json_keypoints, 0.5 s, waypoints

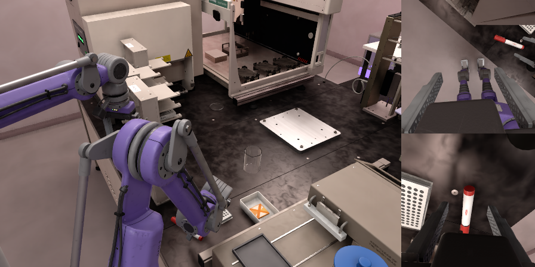R 381 -192 38, 14 31 -94, -91 42 0, 60. L 414 22 330, 0 0 -100, 0 -100 0, 80. Camera -244 -407 875, 79 24 -57, 27 -96 -3
{"right": {"points": [364.1, -230.0, 150.5, 417.8, -209.0, 37.9, 345.1, -175.8, 37.8]}, "left": {"points": [413.6, 22.3, 449.7, 413.7, -27.7, 329.7, 413.6, 72.3, 329.7]}}

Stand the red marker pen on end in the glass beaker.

{"right": {"points": [364.3, -231.8, 128.1, 411.1, -207.7, 15.5, 352.0, -180.8, 15.4]}, "left": {"points": [413.2, 22.3, 449.8, 413.2, -27.7, 329.8, 413.2, 72.3, 329.8]}}
